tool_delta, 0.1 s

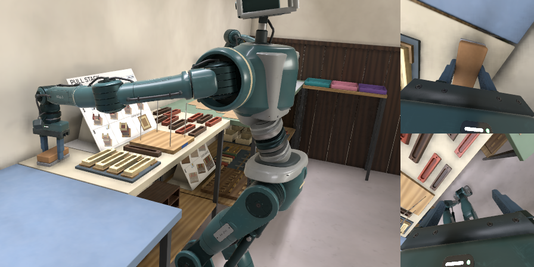R 144 261 1596, 0 100 2, 83 -1 56, 110. L -481 468 1140, 0 100 0, -96 0 27, 49. Base. Camera 493, 2 30 95, 100 -6 0

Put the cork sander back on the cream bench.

R500500500 L500500501500500500515 B500500500
